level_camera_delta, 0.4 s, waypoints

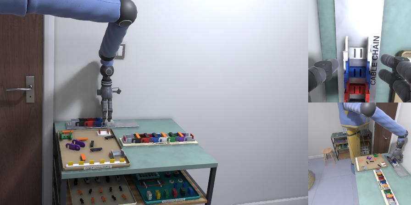R -218 654 1835, 2 100 1, 28 0 -96, 73, tips 0 -48 176, 15 47 178, -15 47 178. Base. Camera 717, 3 29 96, 100 -10 0

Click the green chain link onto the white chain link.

R451487436499548501501t500499500i500500500m500500500 B500500500
